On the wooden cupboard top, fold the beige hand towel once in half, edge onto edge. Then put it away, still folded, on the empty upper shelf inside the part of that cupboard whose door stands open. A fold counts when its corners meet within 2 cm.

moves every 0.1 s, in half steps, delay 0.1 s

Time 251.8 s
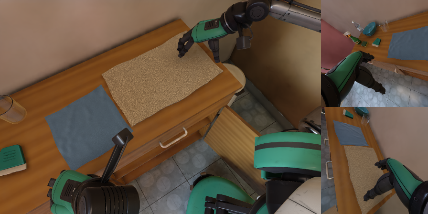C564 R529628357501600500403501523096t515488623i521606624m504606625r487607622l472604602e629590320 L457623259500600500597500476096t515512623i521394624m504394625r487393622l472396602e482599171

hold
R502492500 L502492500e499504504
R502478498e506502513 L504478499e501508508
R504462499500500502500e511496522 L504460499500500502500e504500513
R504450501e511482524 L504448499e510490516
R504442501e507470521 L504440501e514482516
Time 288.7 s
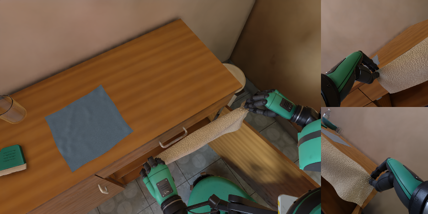C564 R578668330446576536437435543003t517533624i522551626m508551627r487547622l473549609e616574341 L494668279472580554536561429003t515465624i521447626m504446628r487453621l472451609e506632151

R484590469500504500500 L484588471
R477590475500508498500 L479590477500502500500
R475588478499510496500e473596488 L474588480
R464582481497510495500 L467582479498502500500
R456572482497512494500 L461572478e531528508
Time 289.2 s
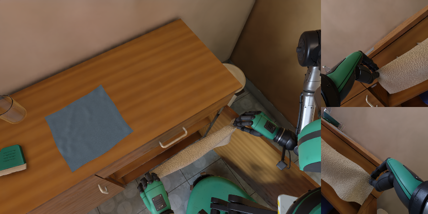C564 R574691322447575539440434545003t517533624i522551626m508551627r487547622l473549609e605607344 L489691271473579555535561429003t515465624i521447626m504446628r487453621l472451609e518643146

R448558483497514495500 L457560478496500497500e525522510
R452544485497514495500 L458544480496500497500
R463528491499512496500 L466528483
R475516492498508498500 L477518489498500500500
R486506496 L489508494
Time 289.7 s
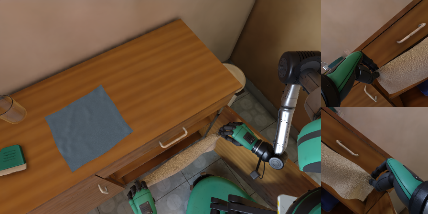C564 R562706318454578542443438553003t517533624i522551626m508551627r487547622l473549609e599621339 L479706266475581553535558427003t515465624i521447626m504446628r487453621l472451609e526650149

hold
hold
R502498500500502500500
hold
hold
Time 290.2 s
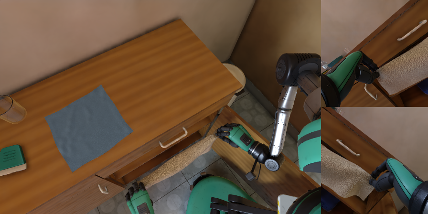C564 R561706318455578543444438555003t517533624i522551626m508551627r487547622l473549609e598622339 L478707265475582552536558427003t515465624i521447626m504446628r487453621l472451609e527650149

hold
hold
hold
hold
hold
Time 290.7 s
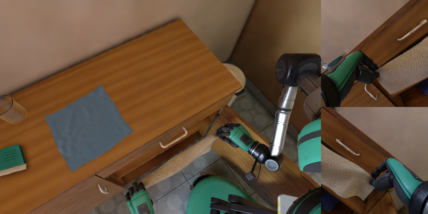C564 R561706318455579543444438555003t517533624i522551626m508551627r487547622l473549609e598622339 L478707265475582552536558427003t515465624i521447626m504446628r487453621l472451609e527650149

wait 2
R500504500 L500502500
R500512500e510510499 L502512500e500514498
R502524500500500498500e516522500 L502526498e499528496
R502534500e516532502 L502538498e497542495
R500540500e510540499 L500544500500498498500e501550496
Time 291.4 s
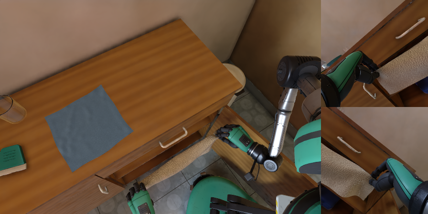C564 R561710318456579543443439555003t517533624i522551626m508551627r487547622l473549609e600625339 L478711265475582552536558427003t515465624i521447626m504446628r487453621l472451609e527653149

R500550500e508548497 L502554500e506558501
R502552500e506550497 L500554500e506558501
R502546498e502546500 L500546500e498552498
R500540498e500542502 L500540500e493548495
R500540500500500500500e500542502 L500542500e493548493
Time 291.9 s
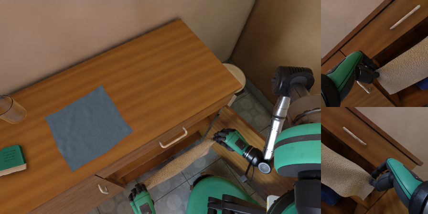C564 R561723318456579543443439555003t517533624i522551626m508551627r487547622l473549609e602637338 L478724265475582552537557427003t515465624i521447626m504446628r487453621l472451609e528667149

R502544500e498544502 L500544500e495550495
R500542500e497542504 L500542500e493550493
R500538500500500500500e495542503 L500538498e489548490
R500540500e495542503 L500542498e491550493
R500540500e495542503 L500540500500500498500e493550493
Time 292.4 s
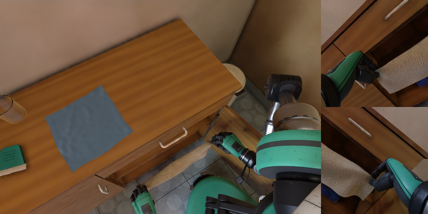C564 R561734318457579543443439555003t517533624i522551626m508551627r487547622l473549609e601648339 L478735265475582552537557427003t515465624i521447626m504446628r487453621l472451609e526680147

R502542500e495544503 L500540502e493552495
R502540500e495542503 L500540500e491552493
R500540500e495544503 L500540500e493554493
R500540500e493544505 L500540500e493554493
R500540500e491544505 L500540500e493554493
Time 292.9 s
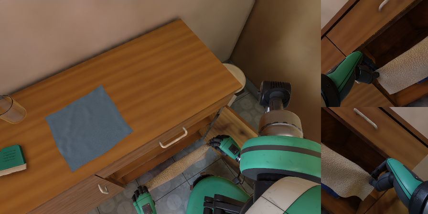C564 R562744318457579543442439555003t517533624i522551626m508551627r487547622l473549609e600660340 L478746265476582552537557427003t515465624i521447626m504446628r487453621l472451609e524694146

R500540500e494544503 L500540500e493554493
R500540500e494544503 L500538500e495556493
R500540500e494544503 L500538500e495556493
R500538502e494544503 L498536500500502502500e497556494
R498536502e493542505 L498532500e497556494
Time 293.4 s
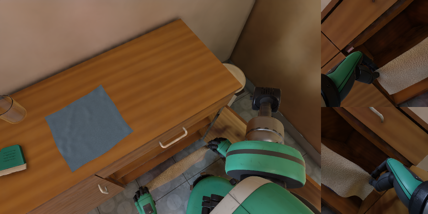C564 R561756318457580542442439555003t517533624i522551626m508551627r487547622l473549609e598672341 L478757265476582552537557427003t515465624i521447626m504446628r487453621l472451609e522708144

R498528500502500502500e491540507 L498526500e493556491
R498518500e493530505 L498516502e495544493
Re500514502 L498504502500500502500e502524498
R500500502500500502500 Le506506501
hold
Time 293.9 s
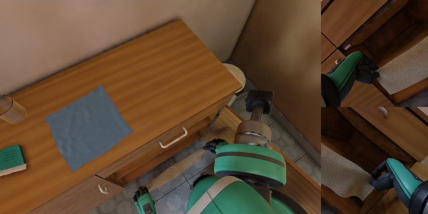C564 R561761318456579543443438554003t517533624i522551626m508551627r487547622l473549609e596680342 L477761265475582552536557426003t515465624i521447626m504446628r487453621l472451609e521720142

hold
hold
hold
hold
hold
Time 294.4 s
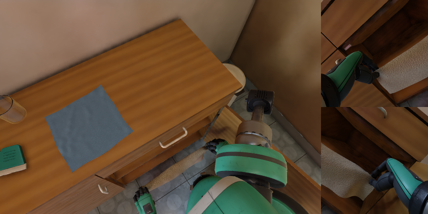C564 R561761318455579543443438555003t517533624i522551626m508551627r487547622l473549609e596679342 L478762265475582552536557426003t515465624i521447626m504446628r487453621l472451609e521720142

hold
Re513496494
Re526492487
Re534488485
Re535490483
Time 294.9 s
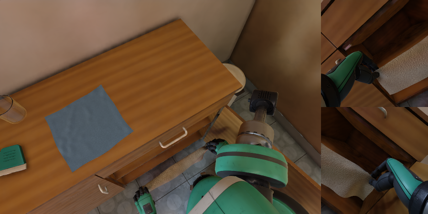C564 R561761318455579543443438555003t517533624i522551626m508551627r487547622l473549609e599678341 L478762265475582552536557426003t515465624i521447626m504446628r487453621l472451609e522720142

Re537488481
Re542486476
Re544484472
Re547484466
Re552484459
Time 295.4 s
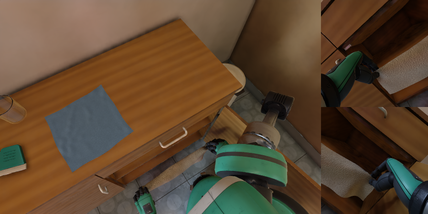C564 R561761318456579542443439555003t517533624i522551626m508551627r487547622l473549609e609675336 L478762265475582552536557426003t515465624i521447626m504446628r487453621l472451609e521720142

Re555484453
R500498502e554480445
Re555482437
Re555484427
R502500500e544488433
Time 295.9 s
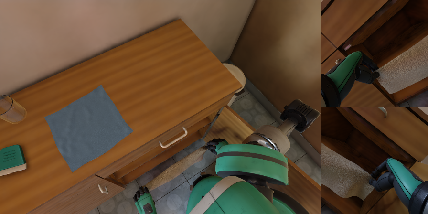C564 R561762318456579542443439555003t517533624i522551626m508551627r487547622l473549609e623670323 L478762265475582552536557426003t515465624i521447626m504446628r487453621l472451609e522720143

hold
R500498500502500502500
hold
hold
hold
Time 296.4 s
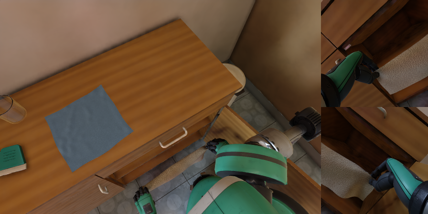C564 R561762318455578543444438555003t517533624i522551626m508551627r487547622l473549609e629668314 L478762265475582552536557426003t515465624i521447626m504446628r487453621l472451609e521720142

hold
hold
hold
hold
hold
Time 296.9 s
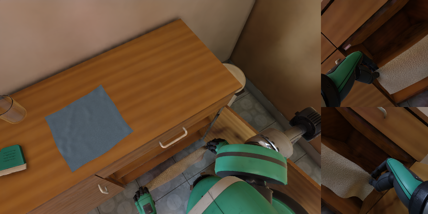C564 R561762318455578543444438555003t517533624i522551626m508551627r487547622l473549609e629668314 L478762265475582552536557426003t515465624i521447626m504446628r487453621l472451609e521720142

hold
R495500509500504500500 L495500509
R487502520498506500500 L487502522500498500500
R477506537498510498500 L474506541500496500500
R469508550498514498500 L464508558500496500500
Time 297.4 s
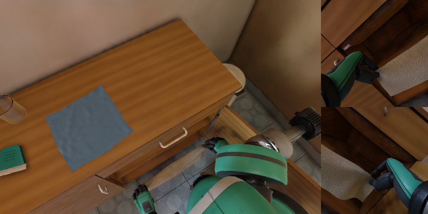C564 R559762321457579543445439557003t516533624i522551626m508551627r487547622l473549609e629669314 L476762268475582551536557427003t515465624i521447626m504446628r487453621l472451609e521721145

R461510559498518498500 L458508567500496500500
R459510565496518497500 L456508571500494500500
R458510567496518497500 L456510571
R458512567496518497500 L458512569500496500500
R459514565496516497500e482532512 L461512563498496500500
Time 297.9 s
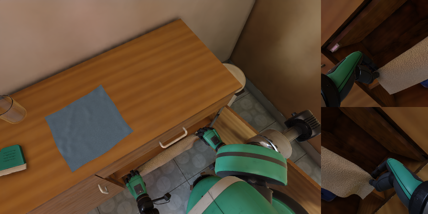C564 R549765338465581548453441566003t516533624i522551626m508551627r487547622l473549609e627674315 L465765286473582550539557428003t515465624i521447626m504446628r487453621l472451609e515724163

R459514565496514497500 L463512559498494500500
R459514565496512497500 L466514556498496500500
R461514565497512495500 L468516554498496498500
R461512563497510495500 L467514550496496497500
R463512559496508497500 L471514548e479476566
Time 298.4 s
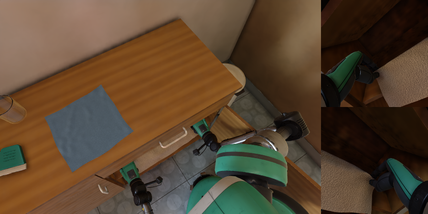C564 R538770355474583548460445573003t515533624i522550626m508551627r487547622l473549609e622683318 L455769302472583548543555429003t515465624i521448626m504446628r487453621l472451609e511722183

R466512554494506497500 L474512543494498499500e475470561
R469512550494502497500 L476510539494498497500e478468559
R471510548494500497500 L477508537494498497500e479464560
R474510545494500497500 L477512533494500497500
R477512535494500497500 L482512528494500497500
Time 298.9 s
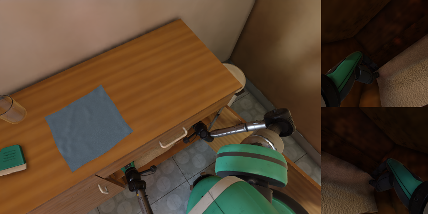C564 R530773369477586545461449577003t515533624i522550626m508551627r487547622l473549609e615688323 L449773313474586544545551427003t515465624i521448626m504447628r487453621l472451609e505714200

R485514524492500497500 L487514518494500497500
R492516511492500497500 L497514508492500497500
R500516502494500497500 L500516498493500495500
R503514496496500497500 L501514496
R503508496496500497500 L501508496496500497500
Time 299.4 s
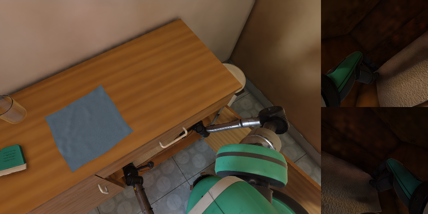C564 R527777373479589540459455579003t515533624i522550626m508551627r487547622l473549609e611690326 L447777315477589539546545424003t515466624i521448626m504447627r487453621l472451609e504707211

R503504496
L500502498
hold
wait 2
R500500500t503531487i497480490l500501500 Lt504468486i498521490m501514493r500499500
R500500502t502522492i498490495m497494495r499507501l498507501 Lt502478492i499512495m500506496r499493501l498494501
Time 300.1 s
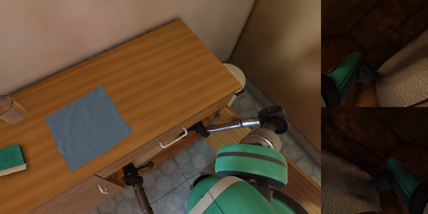C564 R527778372480590539459456580003t515533624i522550626m508551627r487547622l473549609e610690327 L447778315478590538546544423003t515466624i521448626m504447627r487453621l472451609e503706212

R498498502t500502499i500511501m497510499r499518501l498518502 Lt501499499i500493500m499489500r499484501l498485502
R497496504500500498500t500487501i500520500m497522500r499525500l500521501 L498500502t500514501i500480500m499478500r499474502l500474500
R497496504t501484501i500519500m499516499r500520500l501516500 L497498504498500502500t500517500i499480499m500484498r500483500l502480499
R497496504t500485501i500516499m499513498r501510499l501511498 L497496504t500518500i499484499m500488498r501492499
R497496504498500500500t500491500i500507499r501504499l501507499 L498498502t500515499i500494499m500496498r501495499l501495499
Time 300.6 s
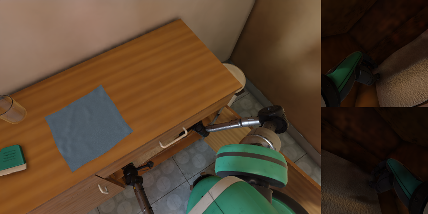C564 R527778373481590539459456580028t515525624i521568626m504570627r486571623l472570611e610689327 L447778315477590537546544423027t515472624i521432626m504429627r486430623l471428610e503705213

Rt500493499 L497498504t500512500
R497498504t500494500m500501500 L497498504t500511500
R497496504 L498496502m500501500
R497496504 L498498502498498498500t500507501
R497496504t500499500 L498498502t500505501
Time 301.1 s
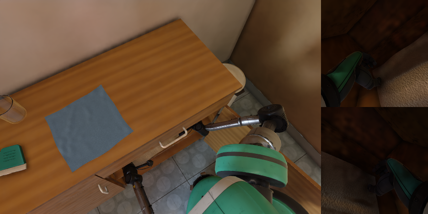C564 R526777374481590538459457580043t515516624i521575625m504575625r487575622l473577610e610689328 L446777316477590537546543423044t515484623i521426625m504425625r487425622l472423609e503704214

R499492504 L498494502500500500500t500503501
R500488500t500501500 L500488500t500501501
R503478496502500500500t500502500 L503478496504500503500t500500501e475514460
R505468491504500503500t500503500 L505470491506500503500t499498500
R508462485508500503500t500503500 L510464485508500503500t500495500
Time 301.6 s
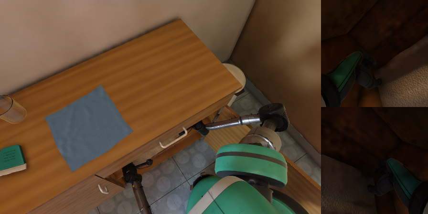C564 R526774374481590538459457580043t515516624i521575625m504575625r487575622l473577610e611687329 L446774317477590537547543423046t515487625i521426625m504426625r487425622l472423609e500704211

R513460480507502505500 L513458482508500503500t500495500e473516436
R521460469507502505500 L520460473507502505500e476518430
R528462456510500503500 L525462463507502505500t500498500e486522425
R539466439510498503500 L531468452510500503500e497526419
R546472428509496505500 L534472442510500503500e504526416
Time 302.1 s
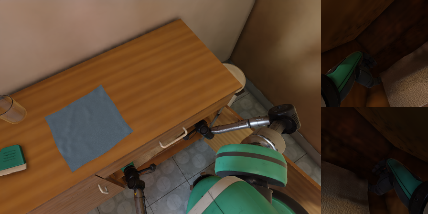C564 R529765369478587544461451578041t515519624i521575625m504575625r487575622l473577610e618682324 L449765311474587542545549425041t515481625i521426625m504426625r487425622l472423609e494710193

R552480420507494505500 L539482435506502503500e510524413
R552488416505490505500 L542488431504504503500e512520413
R555496413506484503500 L545494427504504503500e516514413
R555500413504482503500 L545500424502504500500e520508414
R552502414504482503500 L545500426500506500500e522504418
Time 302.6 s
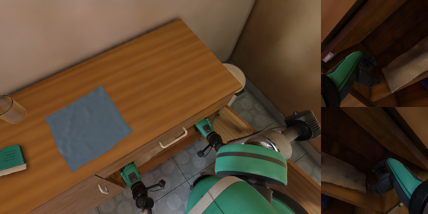C564 R543759347471583548457444571041t515519624i521575625m504575625r487575622l473577610e628673314 L460759293472583548542555428040t515481625i521426625m504426625r487425622l472423609e496715170

R550502420504484503500 L542502431500506500500e522502426
R537502439502488502500 L532504448e520500444
R526502459500490502500 L521502467502502500500e513498465
R513502482 L510500485e506498483
Le503500494
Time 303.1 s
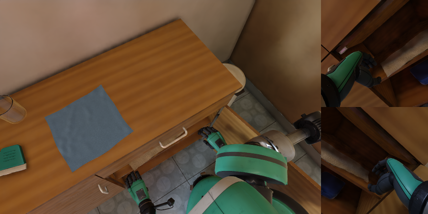C564 R554759329464581546449441563041t515519624i521575625m504575625r487575622l473577610e631667310 L470759278473583549539556427040t515481625i521426625m504426625r487425622l472423609e501716154

hold
hold
R493502509500502500500t500501500 L493500509498500500500t500499500i500501500r500501500l500501500
R483502524500504500500t500506499i500497500m500499500r500499500l500499500 L486502524m500501500l500502500
R470504544498506498500t500501500i500500501m500500501e490514515 L476506545498498498500t500495499
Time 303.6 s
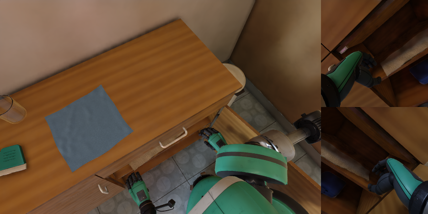C564 R554759329464581546449442563041t515519624i521575625m504575625r487575622l473577610e631667311 L470759278473583549539556427040t515481625i521426625m504426625r487425622l472423609e501716154

R459506561496508497500t500506499i500497500m500498500r500498500l500498500e485520520 L469508560496496497500t500498500i500501500m500501500r500501500
R452508570496512497500t500499501i500499500m500498500l500499500e485528518 L462506571496496497500t500496499i500501500
R449508574496512497500t500503500i500497499e483532518 L459506575496496497500t500501500
R449510574496510497500t500497501i500501500e479536523 L459510573494496497500
R450514572494508497500i500501500e472532528 L460516569492496497500
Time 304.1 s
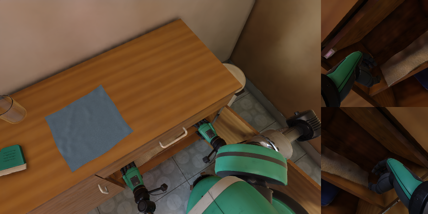C564 R543761345469583546454444569034t515523624i521572625m504573625r487573622l473575610e627674315 L461761294474585546542553427035t515477624i521427625m504427625r487427622l472425609e496715171

R454520566493506495500 L461520565492498497500
R461524561491504495500t500499500 L465526560491498495500
R468532552491502495500 L470534552491498495500e497460591
R471532546491500495500 L474534545491500495500
R479532533493500495500 L477528531492500497500
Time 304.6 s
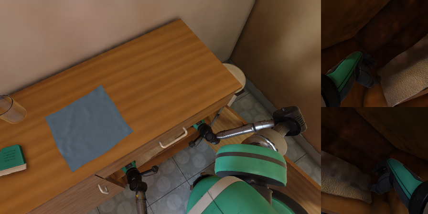C564 R532768362474587542455451575037t515521624i521573625m504572625r487573622l473575610e619681323 L452769310477589539546545424036t515479624i521428625m504427625r487427622l472425609e493708195

R489530521493500495500 L487528520492500497500
R494526511 L492526511494500497500
R495522505496500497500 L495522507
R498516502 L498518502498498498500
R500510502 L502512500
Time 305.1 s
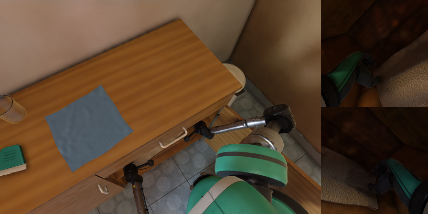C564 R529776367477590537453457577037t515521624i521573625m504572625r487573622l473575610e614685326 L448776316480592534547540421036t515479624i521428625m504427625r487427622l472425609e497703210

L500506500498500500500
R500502500
L500500500
hold
Lt500502501
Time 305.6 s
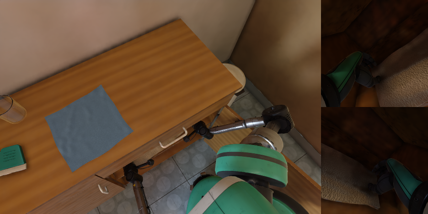C564 R529777367478590537453457577036t515521624i521573625m504572625r487573622l473575610e613686326 L449777316480592533547538421035t515478624i521428625m504427625r487427622l472425609e499702213

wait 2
R500502500
L500502500t501503500
hold
R498500502
Lt501503501
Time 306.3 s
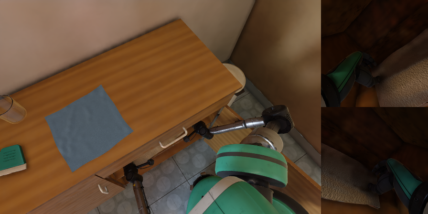C564 R529777367478590537453457577036t515521624i521573625m504572625r487573622l473575610e613687326 L449777316480592533547538421036t515478624i521428625m504427625r487427622l472425609e499702213

hold
R500500500
hold
R500502500
Lt501504500
L500500498
hold
Lt502504501
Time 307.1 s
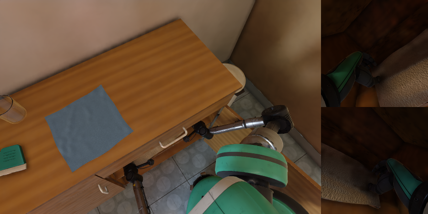C564 R529778367478590536453457577036t515521624i521573625m504572625r487573622l473575610e613687326 L449777316480592533547538421036t515478624i521428625m504427625r487427622l472425609e499702213

hold
Rt500499500
hold
R500502502
L500502500t501504500
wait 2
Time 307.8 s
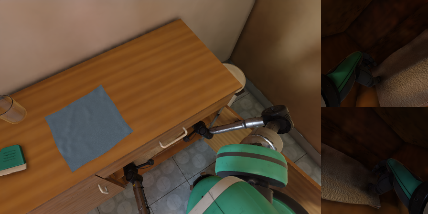C564 R528778368478590536453457577036t515521624i521573625m504572625r487573622l473575610e613687326 L448777316480592533547538421036t515479624i521428625m504427625r487427622l472425609e499702212

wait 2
R500502498498500498500 L502502498
R503502496496500497500 L503504496498500498500
R505504491494500497500 L505504493494500497500
R508504487493500495500 L506504489493500495500
R510506483491500493500t500497501 L508506485491500495500
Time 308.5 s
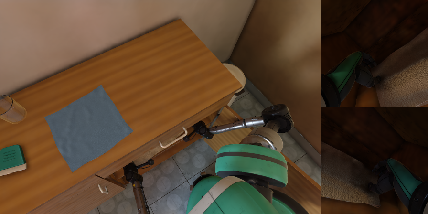C564 R529778367479592534453460578035t515523624i521573625m504572625r487573622l473575610e613686327 L449777315481593531548537420036t515478624i521428625m504427625r487427622l472425609e497701212

R510508483489500492500 L508506483489500494500t500505501
R510506483489500494500t499495501 L508508483489500492500
R510506483489500492500t499493501 L508508485489500492500
R510508483491500495500t499492501 L508506487491500495500t499506501
R508508487493500495500t499491501 L506506489492500497500t499507501
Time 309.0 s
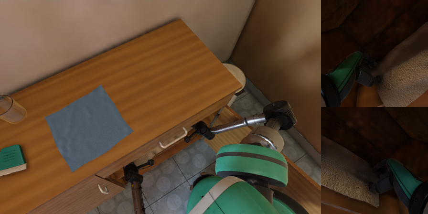C564 R532779362485595526451470582032t515525624i521573625m504572625r487573622l473575610e613682329 L451778312486596523550527417035t516477624i521428625m504427625r487427622l472425609e492698209

R507506493t500490501 L503506490494500497500
R505506497496500497500t500489501 Lt499507501
Rt500488501
hold
Rt500488501
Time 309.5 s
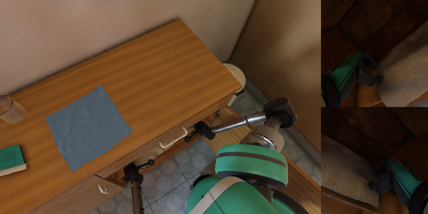C564 R533779360487597522450475583033t515524624i521573625m504572625r487573622l473575610e613680330 L452778310488597520550523416036t515478625i521428625m504427625r487427622l472425609e490697209

Rt500488501 Lt500507500
hold
Rt499488501
R502506498 L499508496
R505506495496500497500 L501508494496500497500
R507506493491502495500t500488501 L501508492493498495500t499506501
R507508493487500492500 L503508490489498494500
R507508491485500490500t500490501 L504508488487500494500
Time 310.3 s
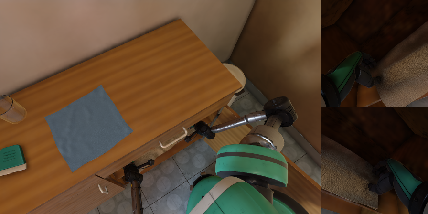C564 R533779359489598518450478584037t515520624i521573625m504572625r487573622l473575610e612678331 L453779310490598517551520416036t515479624i521428625m504427625r487427622l472425609e490696209

R510508489485500490500 L506508489487500492500t500500501i500501500m500501500r500505500l500505500
R497494506488504496500 L503508490489500492500t501494499i500503500m500502500r500506500l500506500
R487492504492502499500t500502500i500499500m500499500r500496500l500496500 L503508490491500495500t501490498i500505499m500503499
R506508489495498495500t501513498i500496499m500498499r500495500l500495500 L503506494492500497500t501495499i500504500m500503500r500503500l500503500
R514514486t502523496i500492499m500496499 Lt500499500i500502500r500502500
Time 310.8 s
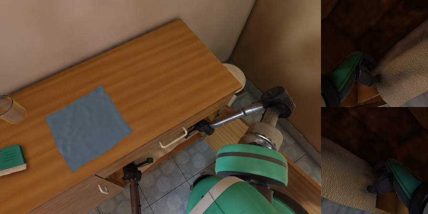C564 R533779359494600507450491586044t515514625i521573625m504572625r487572622l473574610e605670340 L454779307496600507552509415029t515473623i521430625m504429625r487432622l472430609e489693211

R511506495t501521495i500491498m500495499r500497500l500497500 Lr500502500l501502500
Rt500509498i500495499r500497500l500497500 Lt500502501r500502500l501502500
Rt499500501i500498500m500497500r500496500l500496500 Ll500502500
Rt499495502i500500501r500496500l500496500e421458547 Lt500503501r500502500
Rt499494502i500501501l500497500e404450553 Lm500501500l500501500e499502496
